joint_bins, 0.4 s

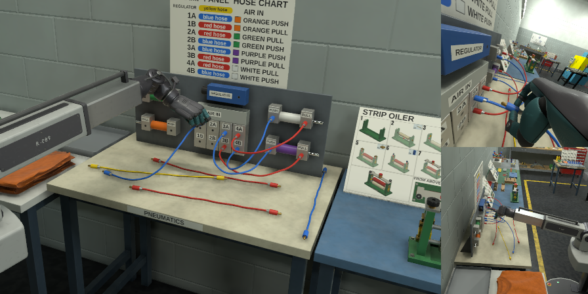R joints 1 96 212 -49 -77 101, 821 -161 173, 38 -19 -90, -6 -98 18, 0, tips 18 36 105, 19 58 102, 7 32 70, -8 29 64, -17 31 56. Torso joints 574. Base. Camera -456 -975 719, 80 46 -38, 51 -86 4

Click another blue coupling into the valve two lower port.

129 101 148 119 166 124 0 128 128 128 128 128 128 128 128 128 128 128 128 128 128 128 128 128 128 128
